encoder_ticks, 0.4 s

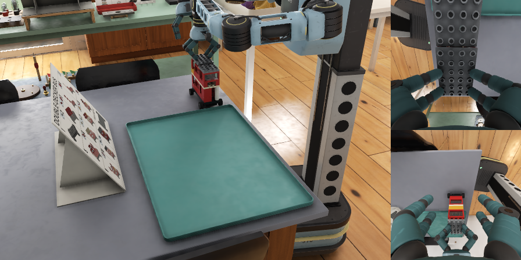R joints 63 57 -49 99 -83 100 27, 468 -241 970, -7 34 -94, -98 -21 0, 79, tips 19 -48 131, 19 48 131, -19 48 131, -19 -48 131. L joints 83 3 -82 83 -98 96 92, 431 -73 927, 1 0 -100, 98 21 1, 41, tips 19 29 114, 19 -29 113, -19 -29 114, -19 29 114. Torso joints 656. Base. Camera 574 1417 1510, -6 -85 -52, -100 9 -3
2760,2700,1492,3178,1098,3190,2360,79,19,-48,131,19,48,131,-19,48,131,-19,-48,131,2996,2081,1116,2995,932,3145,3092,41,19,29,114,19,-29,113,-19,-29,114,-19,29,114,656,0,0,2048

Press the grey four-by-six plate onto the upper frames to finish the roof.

2760,2700,1492,3178,1098,3190,2360,80,19,-49,131,19,48,131,-19,48,131,-19,-48,131,2993,2081,1113,2996,929,3141,3093,27,19,24,112,19,-20,110,-19,-21,111,-19,21,111,656,0,0,2048
